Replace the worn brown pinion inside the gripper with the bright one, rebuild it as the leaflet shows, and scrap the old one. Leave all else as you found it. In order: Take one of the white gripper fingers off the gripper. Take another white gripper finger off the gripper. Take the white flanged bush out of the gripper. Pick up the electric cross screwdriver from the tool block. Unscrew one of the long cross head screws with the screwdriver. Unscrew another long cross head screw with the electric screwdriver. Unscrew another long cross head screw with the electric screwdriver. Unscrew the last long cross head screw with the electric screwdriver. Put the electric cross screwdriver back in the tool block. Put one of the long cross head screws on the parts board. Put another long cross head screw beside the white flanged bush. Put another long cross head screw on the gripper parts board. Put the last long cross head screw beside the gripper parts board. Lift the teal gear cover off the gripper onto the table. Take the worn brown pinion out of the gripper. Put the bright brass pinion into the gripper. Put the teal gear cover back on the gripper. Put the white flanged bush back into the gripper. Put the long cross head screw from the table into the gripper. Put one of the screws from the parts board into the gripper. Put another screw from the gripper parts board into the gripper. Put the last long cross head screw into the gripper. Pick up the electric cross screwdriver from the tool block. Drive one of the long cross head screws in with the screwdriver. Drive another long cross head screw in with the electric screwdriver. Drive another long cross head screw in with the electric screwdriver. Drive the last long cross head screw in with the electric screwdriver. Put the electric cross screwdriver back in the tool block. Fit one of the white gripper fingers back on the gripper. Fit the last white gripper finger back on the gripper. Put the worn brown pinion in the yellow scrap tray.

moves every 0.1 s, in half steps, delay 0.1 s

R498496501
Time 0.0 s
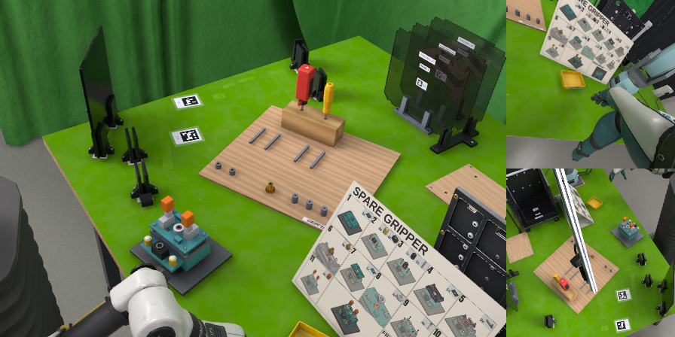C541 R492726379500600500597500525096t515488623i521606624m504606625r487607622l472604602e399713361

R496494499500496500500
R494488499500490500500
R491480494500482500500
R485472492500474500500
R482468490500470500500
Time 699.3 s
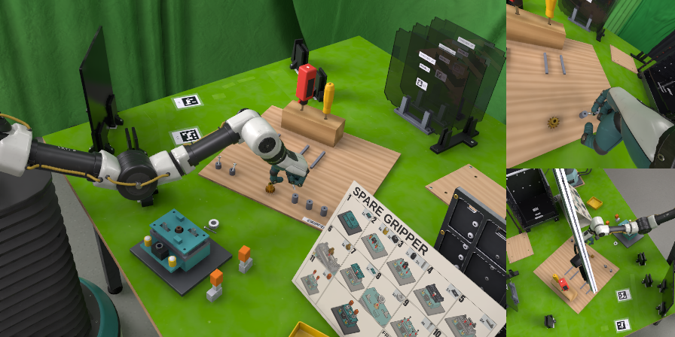C541 R529749525491599507596507529012t518529606i517569607m507544574r490541564l479540558e435717494

Ri500498500
Ri500497500r500499501
Ri500497500l500500501
hold
Ri500498500
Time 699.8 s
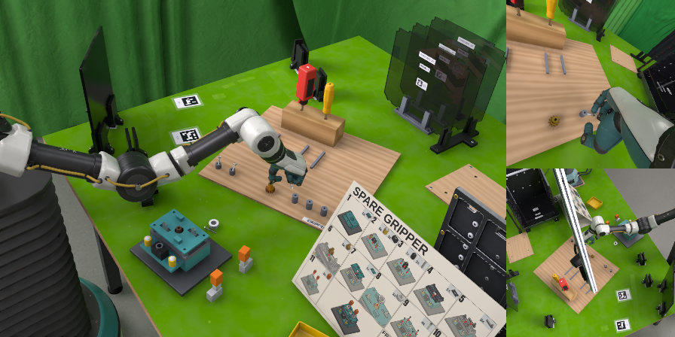C541 R528749525490599507596507529011t518529606i517566607m507544574r490540566l478539559e435718494

hold
R499496502
hold
Ri500499501
hold
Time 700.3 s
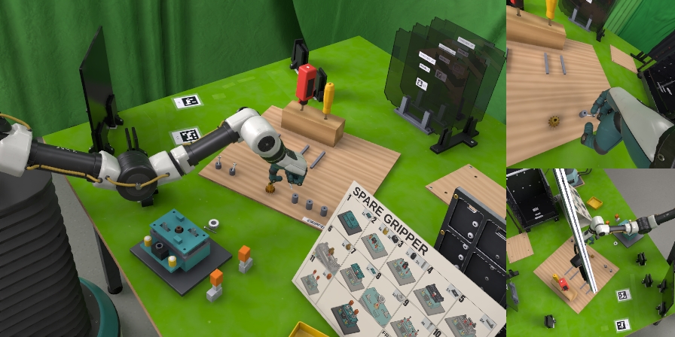C541 R529749525490599507596507529010t518530606i518565607m507544574r490540566l478539560e435717494

hold
hold
R500500500i500501499
R503504499499500502500
R506510501498500504500
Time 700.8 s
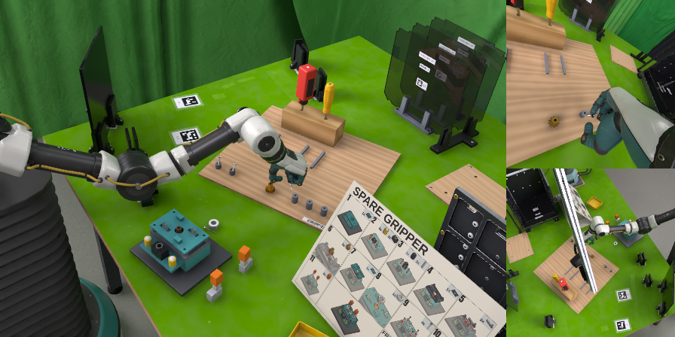C541 R529749525490599507596507529010t518530606i518564608m507544574r490540566l478539560e435717494

R507516504498500504500
R508518506498500504500
R506516505498500504500
R505510504
R501506503499500502500
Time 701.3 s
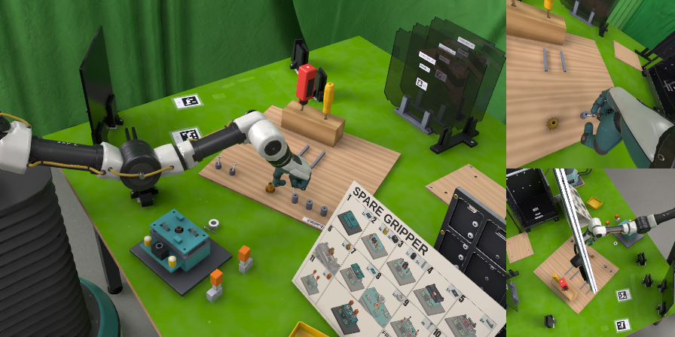C541 R531754526487599506595511529010t518529606i518565607m507544574r490540566l478539560e437711497

hold
R497496501
hold
hold
hold
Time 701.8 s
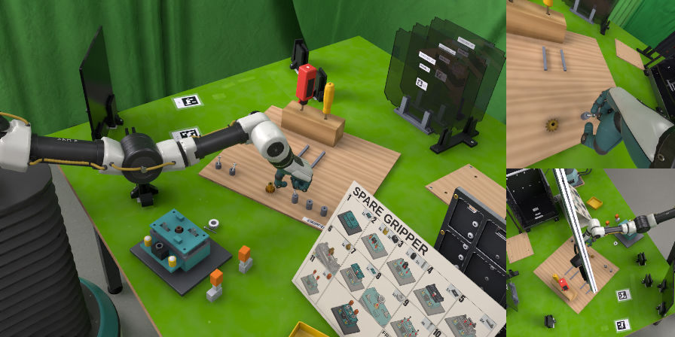C541 R532755526486599505595512529010t518529606i518565607m507544574r490540566l478539560e438708499

R494498499
R494500499
R495500497
R496500498
R498500499
R499500502
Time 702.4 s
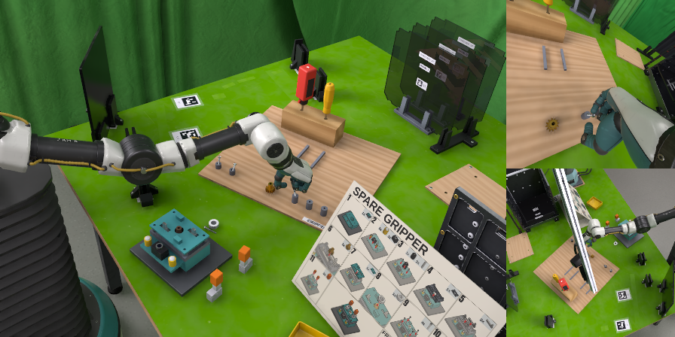C541 R532756526486599505595512529010t518529606i518565607m507544574r490540566l478539560e438708498

R497500501
R497502501
R497500501
R497500501
R498504499
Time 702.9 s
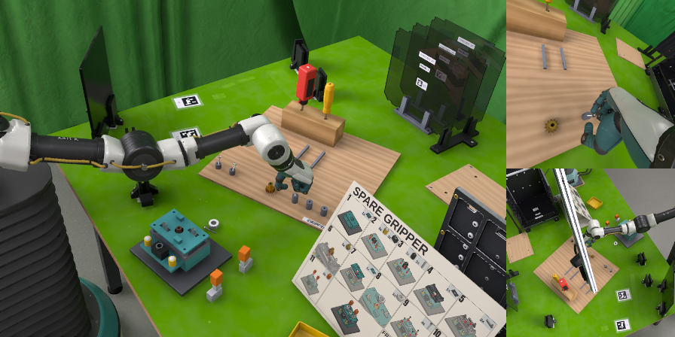C541 R533757526486599505595512529010t518529606i518565607m507544574r490540566l478539560e438706499

R500506500
R499508502e510454512
R499506502e510452512
R496502500e505468507
Re504490502
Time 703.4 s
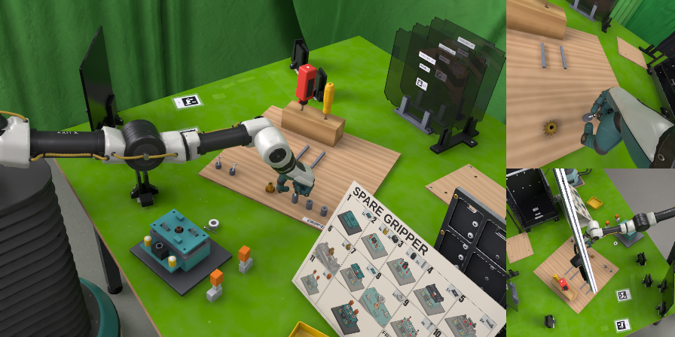C541 R534760526485599506595512529010t518529606i518565607m507544574r490540566l478539560e440699501

hold
hold
hold
hold
hold
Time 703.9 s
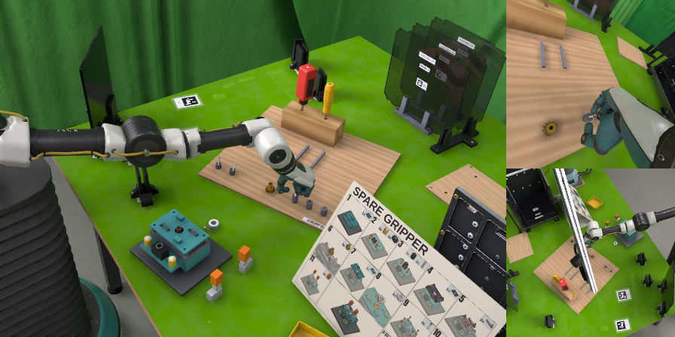C541 R534760526486599505595512529010t518529606i518565607m507544574r490540566l478539560e440697502

Rt499489501i499511500
Rt498489501
Rt498490501i499509500
Rt499496500
hold
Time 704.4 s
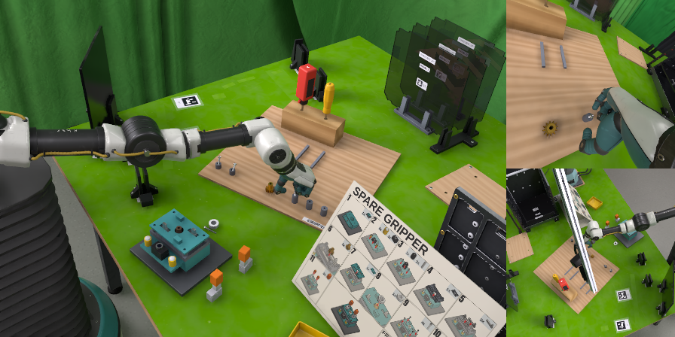C541 R534761526486599505595512529026t516519607i517575608m507544574r490540566l478539560e440698502

hold
hold
hold
hold
hold
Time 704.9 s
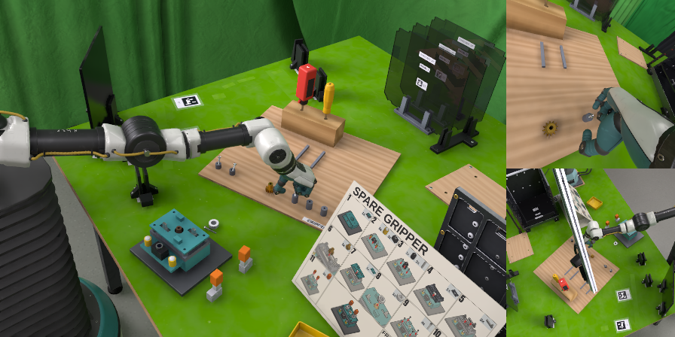C541 R534761526486599505595512529028t516518607i516576608m507544574r490540566l478539560e440698502

hold
hold
hold
R492484498
R492472498
R487464498
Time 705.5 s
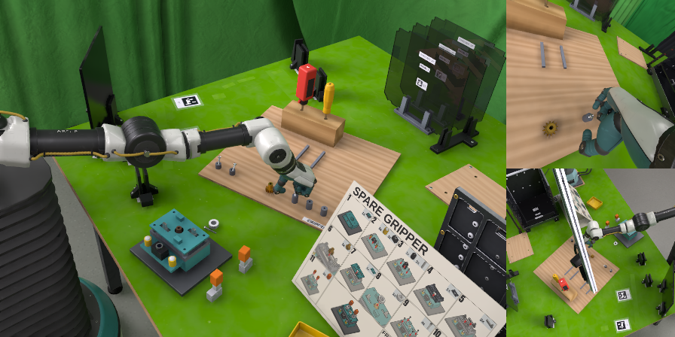C541 R534760527486599505595512529028t516518607i516576608m507544574r490540566l478539560e440699501

R484458497
R474458494
R469462491
R470472492
R478480494
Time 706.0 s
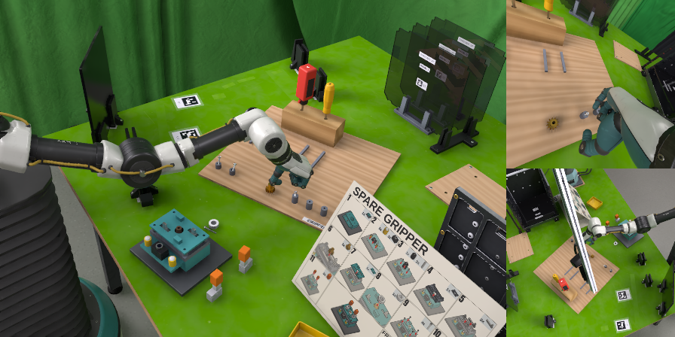C541 R530751525486599505595512528028t516518607i516576608m507544574r490540566l478539560e437711497

R487488498
hold
hold
hold
R496492500
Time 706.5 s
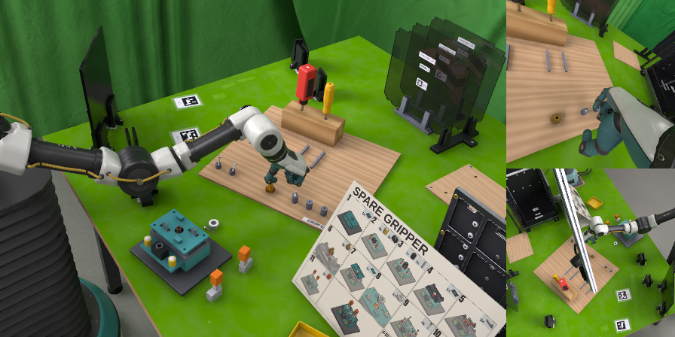C541 R528749525486599505595512529028t516518607i516576608m507544574r490540566l478539560e436714495

R498484499e502480501
R498472499e499464502
R497458501e498446504
R496452500e496440503
R496442500e498434504
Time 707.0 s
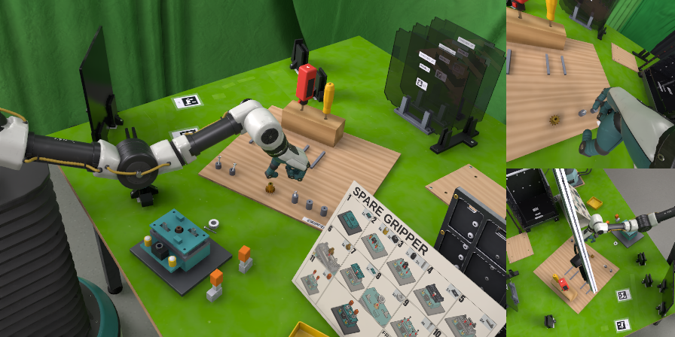C541 R528743525486599506595512529028t516518607i516576608m507544574r490540566l478539560e435709495

R496448500e498438504
R496456500e496442503
R496462500e497442501
R497458501501500498500e497440501
R497454501e496436503
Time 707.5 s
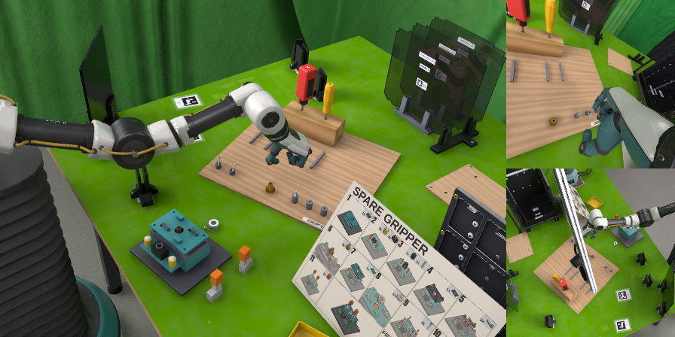C541 R528732524486599506595512529028t516518607i516576608m507544574r490540566l478539560e435694496

R496452500e498432504
R496452500e498430504
R496454500e498430504
R496452500e501430503
R496448500e501430503
